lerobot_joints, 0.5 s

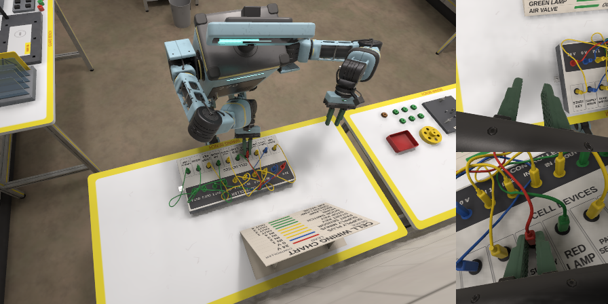R joints 131 3 -119 131 -128 100 -35, 408 -48 71, 71 -17 -68, -23 -97 0, 12. L joints 137 65 -80 122 -85 88 -140, 473 266 282, 40 -15 -90, -35 -94 0, 28. Torso joints 381. Base. Camera 851 -360 1056, -42 20 -88, 31 95 7
{"right_j1.pos": 130.6, "right_j2.pos": 3.2, "right_j3.pos": -118.7, "right_j4.pos": 130.8, "right_j5.pos": -127.9, "right_j6.pos": 99.6, "right_j7.pos": -34.6, "right_grip.pos": 11, "left_j1.pos": 136.8, "left_j2.pos": 64.5, "left_j3.pos": -80.2, "left_j4.pos": 122.5, "left_j5.pos": -85.3, "left_j6.pos": 87.8, "left_j7.pos": -140.5, "left_grip.pos": 25, "t1.pos": 380.8, "forward.pos": 0.0, "left.pos": 0.0, "turn_left.pos": 0.0}

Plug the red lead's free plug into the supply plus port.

{"right_j1.pos": 130.4, "right_j2.pos": 3.2, "right_j3.pos": -119.5, "right_j4.pos": 130.4, "right_j5.pos": -128.1, "right_j6.pos": 98.3, "right_j7.pos": -34.5, "right_grip.pos": 0, "left_j1.pos": 137.0, "left_j2.pos": 64.4, "left_j3.pos": -80.1, "left_j4.pos": 122.2, "left_j5.pos": -85.1, "left_j6.pos": 88.0, "left_j7.pos": -140.6, "left_grip.pos": 25, "t1.pos": 379.1, "forward.pos": -0.1, "left.pos": 0.0, "turn_left.pos": 0.0}
